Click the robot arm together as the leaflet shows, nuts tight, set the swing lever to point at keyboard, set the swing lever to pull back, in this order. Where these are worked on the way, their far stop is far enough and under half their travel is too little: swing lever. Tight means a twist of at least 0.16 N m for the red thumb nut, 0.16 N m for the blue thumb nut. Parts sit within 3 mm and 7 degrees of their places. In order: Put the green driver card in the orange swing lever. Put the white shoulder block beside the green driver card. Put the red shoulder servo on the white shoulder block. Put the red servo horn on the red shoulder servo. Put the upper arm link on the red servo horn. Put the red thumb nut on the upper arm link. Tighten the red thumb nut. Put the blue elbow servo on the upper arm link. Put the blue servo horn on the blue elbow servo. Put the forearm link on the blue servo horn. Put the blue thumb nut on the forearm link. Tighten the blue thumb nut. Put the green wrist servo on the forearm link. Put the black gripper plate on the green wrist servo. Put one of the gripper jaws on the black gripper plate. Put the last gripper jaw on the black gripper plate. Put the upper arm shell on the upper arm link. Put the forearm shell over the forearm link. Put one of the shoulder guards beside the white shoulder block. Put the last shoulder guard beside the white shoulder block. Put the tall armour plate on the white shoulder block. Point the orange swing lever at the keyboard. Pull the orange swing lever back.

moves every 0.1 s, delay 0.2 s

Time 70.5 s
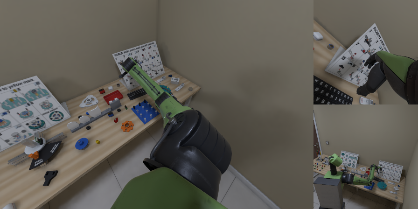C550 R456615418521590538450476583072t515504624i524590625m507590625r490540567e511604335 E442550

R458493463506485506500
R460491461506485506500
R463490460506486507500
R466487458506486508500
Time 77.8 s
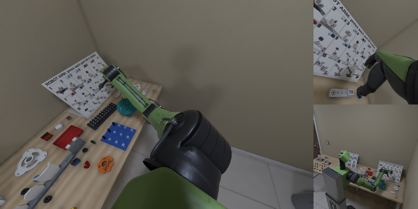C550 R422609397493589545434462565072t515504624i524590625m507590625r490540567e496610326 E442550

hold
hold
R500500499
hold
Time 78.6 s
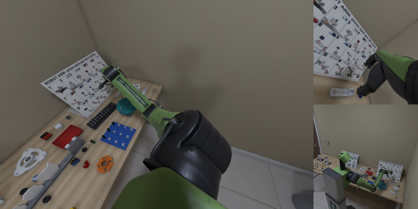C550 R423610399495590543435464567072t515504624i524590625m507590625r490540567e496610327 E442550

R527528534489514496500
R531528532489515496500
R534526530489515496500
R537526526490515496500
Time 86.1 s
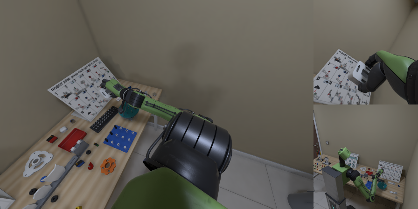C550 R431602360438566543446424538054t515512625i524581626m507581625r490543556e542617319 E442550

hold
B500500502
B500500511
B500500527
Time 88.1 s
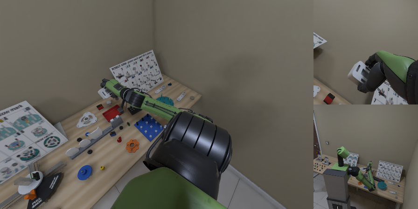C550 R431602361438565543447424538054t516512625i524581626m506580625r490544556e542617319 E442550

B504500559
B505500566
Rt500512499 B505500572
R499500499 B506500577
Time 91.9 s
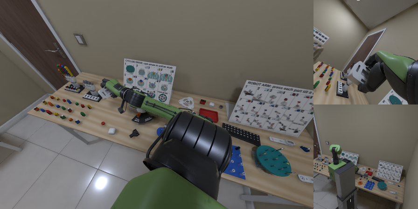C550 R431602361438565543447424538054t516512625i524580626m506580625r490544556e542616319 E442550

R520520522511489491500t500513498m500495499
R522520522510488491500
R521517519509487490500
R521515516508486490500
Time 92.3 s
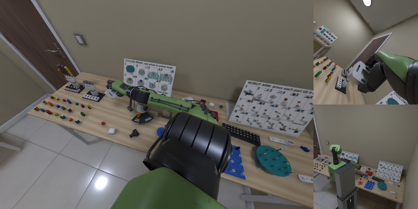C550 R438609369439566544434427519054t515512624i524580626m506580625r490544556e555601328 E442550

R521512514507485489500
R521511512506485489500
R520508509505485489500
R519506507504485488500
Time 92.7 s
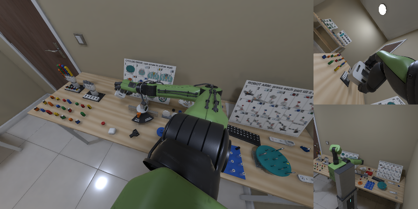C550 R447615375441571539423437497054t515512624i524580626m506580625r490544556e562581336 E442550

R518504505502485488500
R518502504501484488500
R517501503501484488500
R516501502502485488500
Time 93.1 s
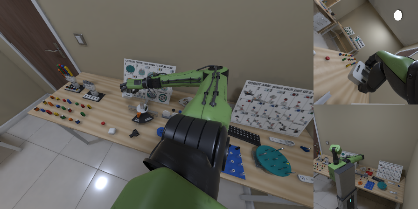C550 R455618377445579529416451476054t515512624i524580626m506580625r490544556e561562342 E442550

R515503500502485488500
R514503499503485487500
R514504498503485488500
R513505498503485488500
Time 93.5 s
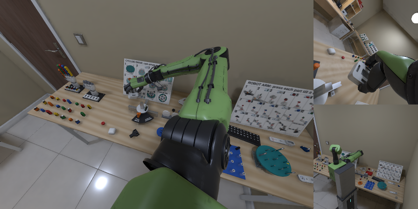C550 R462619377454587521417467456054t515512624i524580626m506580625r490544556e554547346 E442550

R513505497503484489500
R512505496504483490500
R511505495503483490500
R510505495502484490500
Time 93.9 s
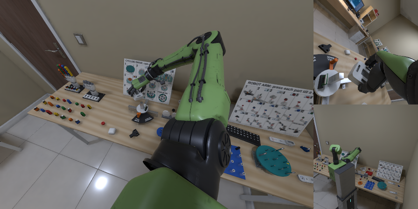C550 R467621376464592516426481436054t515512624i524580626m506581625r490544556e545538349 E442550

R508504495502484490500
R507504494501483491500
R506503493500482491500
R506503492499482491500
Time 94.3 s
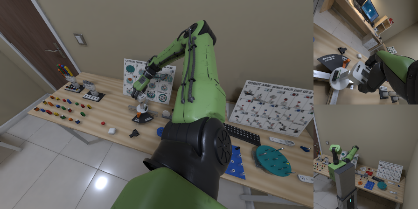C550 R472624373473596510441492419054t515512624i524580626m506581625r490544556e533533350 E442550

R504503491499483492500t500512499m500494499
R503505491498483492500
R502509492500486494500
R501513494502491497500
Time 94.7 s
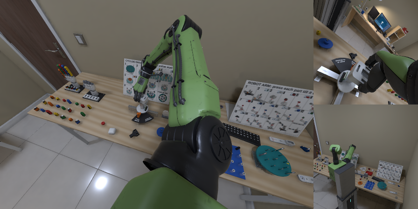C550 R474625370483598503463497407054t515512624i524580626m506580625r490544556e520530351 E442550

R501510497502496499500
hold
hold
hold
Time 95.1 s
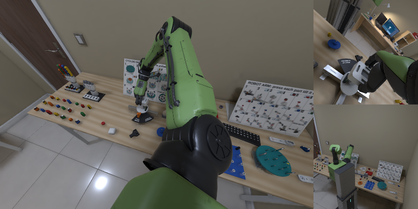C550 R474629368485599503471499404054t515512624i524580626m507580625r490544556e516531351 E442550

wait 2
R499497500
R498495501
R498496501
hold
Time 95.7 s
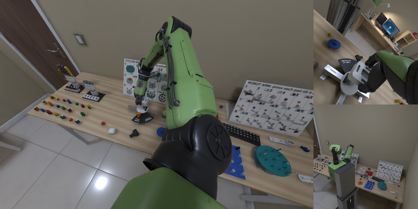C550 R474629368485599503471499404054t515512624i524580626m507580625r490544556e516531351 E442550

hold
R500500500
R500504500e500504500
R500510500e500510500
R500514499e500514500
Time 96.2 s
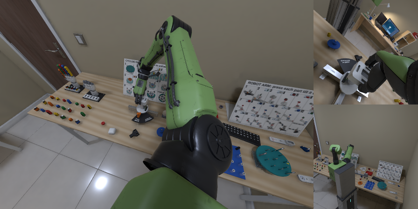C550 R474628369485599504471499404054t515512624i524580626m507580625r490544556e516531351 E442550

R499510500e500510500
hold
hold
hold
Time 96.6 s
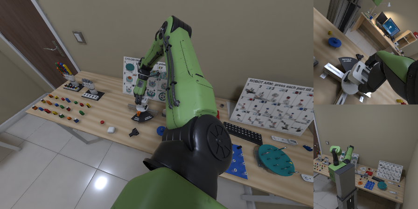C550 R474628369485599504471499404054t515512624i524580626m507580625r490544556e516531351 E442550

hold
hold
R500502500
R500507499e500507500
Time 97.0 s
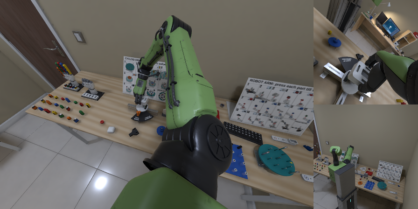C550 R474628369485599504471499404054t515512624i524580626m507580625r490544556e516531351 E442550

R500512499e500512500
R500511500e500513500
hold
R500503500
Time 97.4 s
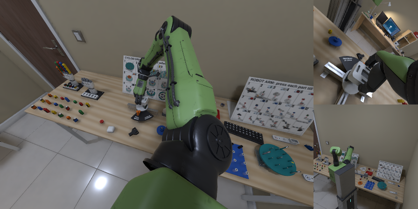C550 R474628369485599504471499404054t515511624i524580626m507580625r490544556e516531351 E442550

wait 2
R500503500
R500502500
R500500500
R500498500t502513499i499494499e500497500
hold
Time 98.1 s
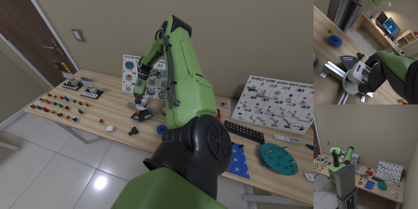C550 R474627369485599504471499404054t515511624i524580626m507580625r490544556e515531351 E442550

hold
hold
Rt501511500i499495500m500495499
Rt500505500i500498500m500498500
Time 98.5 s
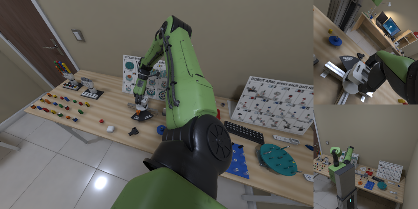C550 R474628369485599504471499404055t515511624i524581625m507581625r490544556e516531351 E442550

Rt500499500i500501500m500501500
Rt500498500i500502500m500502500
Rt500497500i500503500m500503500
Rt500496500i500504500m500504500
Rt500496500i500505500m500505500r500498503
Rr500499505
Rt500499500r500499505
R500493500498499499500r500499505
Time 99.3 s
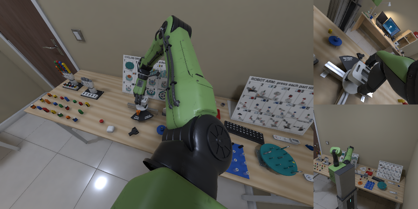C550 R474628369485599504471499404065t515506624i524586625m507586625r490542558e516531351 E442550

R499483501496499497500r500499505
R499478503495504498500r500499504
R499479506497510501500
R500485508499514504500
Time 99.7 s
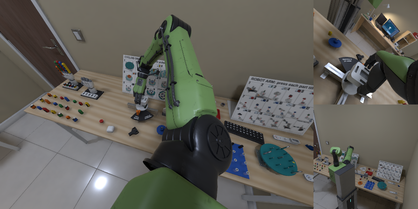C550 R474624369488599500471496404067t515506624i524587625m507587625r490541564e515529351 E442550

R500492508500516507500
R498497508501517508500
R496499507502517509500
R494500506501516509500
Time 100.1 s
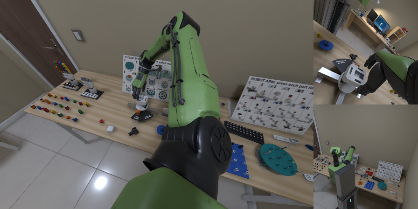C550 R473618372481598501453492412067t515506624i524587625m507587625r490541566e527529351 E442550

R493500505501516510500
R492500505500516510500
R491498505499516510500
R490498504498516510500
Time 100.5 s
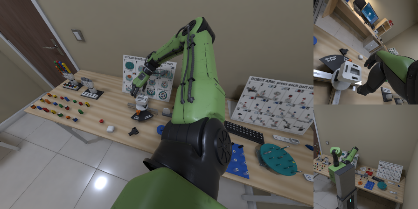C550 R470618375469595509435486426067t515506624i524587625m507587625r490541566e539534350 E442550

R488497504498516510500
R487498503497516510500
R487498502497515511500
R486498502498515512500
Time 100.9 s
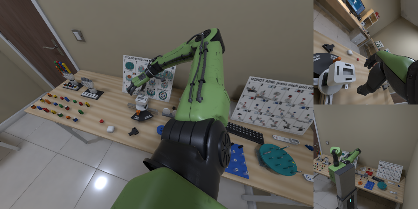C550 R465617377459590515422474443067t515506624i524587625m507587625r490541566e549542348 E442550

R486498501498515512500
R485499499498515512500
R485500498499515512500
R484500497499515512500
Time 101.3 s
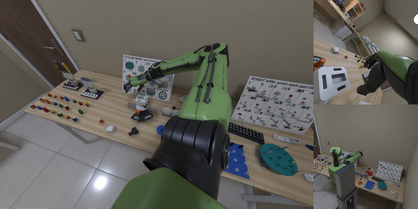C550 R459616378449583521417459462067t515506624i524587625m507587625r490541566e557553345 E442550

R483500496499515511500
R482499495498515511500
R481497494497515511500
R480495492496515511500
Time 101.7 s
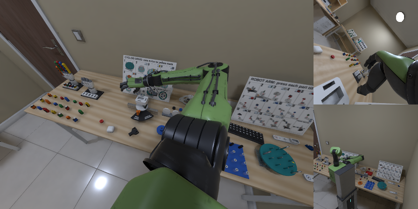C550 R452616377442575532419445482067t515506624i524587625m507587625r490541566e562570340 E442550

R479493490496515510500
R479490487495515510500
R479488485493515510500
R479485483492514510500
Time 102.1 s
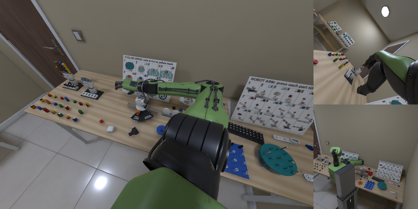C550 R444613374439568541426433502067t515506624i524587625m507587625r490541566e560589333 E442550

R479485480491513509500
R479482478490512509500
R480480476489511509500
R486485482491508506500
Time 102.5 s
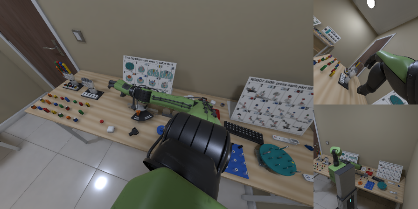C550 R435608367439565544438425525067t515506624i524587625m507587625r490541566e549609323 E442550

R494493491
hold
hold
Re501502502
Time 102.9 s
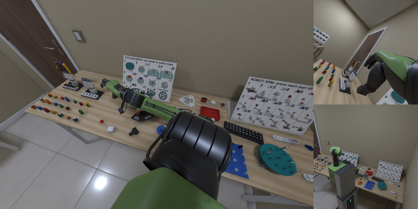C550 R431603361438566543446425538067t515506624i524587625m507587625r490541566e542617319 E442550

R500501500
R500502500
R500502500e500502500
hold
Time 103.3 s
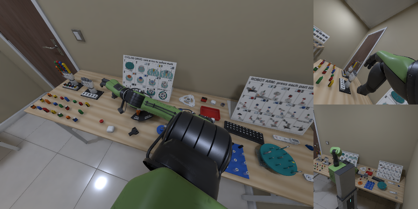C550 R431602361438566543446425538067t515506624i524587625m507587625r490541566e542616319 E442550

hold
hold
hold
B500500495
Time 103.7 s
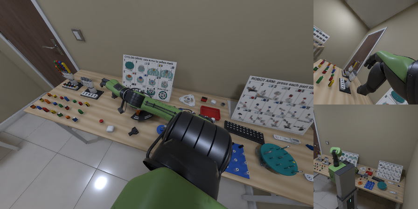C550 R431602361438566543446425538067t515506624i524587625m507587625r490541566e542617319 E442550

B500500481
B500500462
R501500501 B500500447
R502500501 B500500443
B500500449
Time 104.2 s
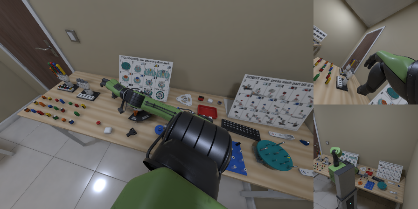C550 R431602361438566544446425538067t515506624i524587625m507587625r490541566e544617318 E442550

B500500463
B500500482
R498499499 B497500488
R498500499 B491500480
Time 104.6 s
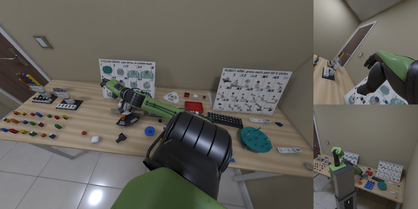C550 R431602361438566543446425538067t515506624i524587625m507587625r490541566e542616319 E442550

R501499499 B484501462
B479501447
B475501436
R501500500 B472502429
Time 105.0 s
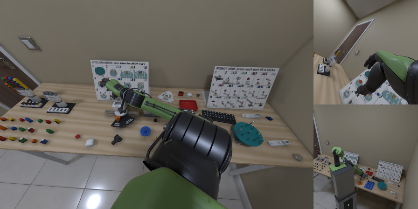C550 R431602361439566543446425538067t515506624i524587625m507587625r490541566e546616318 E442550

B471502426
B471502428
R500499500 B473502434
B477501443
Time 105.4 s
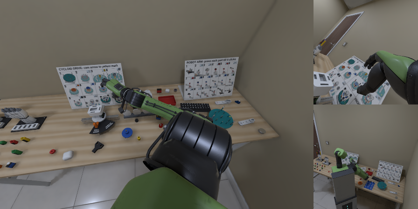C550 R431602361438566543446425538067t515506624i524587625m507587625r490541566e546616318 E442550

B483501457
R497500499 B489501472
B495500487
R497501499
